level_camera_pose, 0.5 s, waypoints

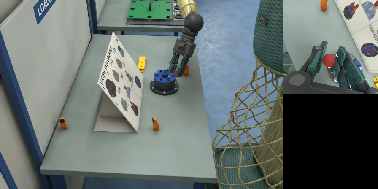R 156 785 1127, -31 89 -33, -73 1 69, 28. Base. Camera 944, 0 63 77, 100 0 0
R539696532469589467427501569028 B500500500

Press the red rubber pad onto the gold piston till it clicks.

R533697555473589464422501563000
